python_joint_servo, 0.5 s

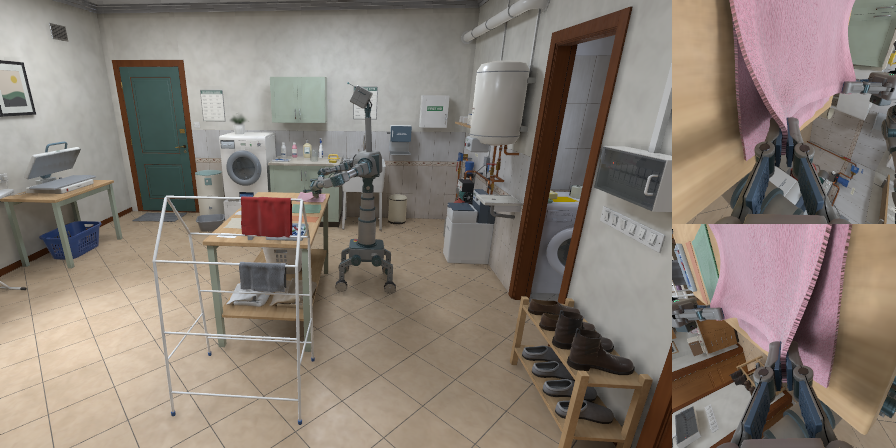R joints 55 56 -65 107 -70 53 32, 447 -121 866, 0 79 -62, -1 -62 -79, 3. L joints 82 58 -101 109 -54 37 23, 445 111 869, 1 -79 -61, 0 -61 79, 3. Torso joints 325. Base. Camera 43 3288 1711, 7 -94 -32, -100 -7 0
right.servo_j([0.952, 0.985, -1.140, 1.876, -1.226, 0.925, 0.561])
right.gripper.move(0.003)
left.servo_j([1.431, 1.007, -1.756, 1.896, -0.939, 0.653, 0.405])
left.gripper.move(0.003)
torso.move(0.325)
base.move(0.000, 0.000, 0.000)

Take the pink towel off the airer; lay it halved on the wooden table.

right.servo_j([0.912, 1.009, -1.149, 1.923, -1.243, 0.887, 0.548])
right.gripper.move(0.000)
left.servo_j([1.410, 1.052, -1.776, 1.957, -0.972, 0.614, 0.413])
left.gripper.move(0.000)
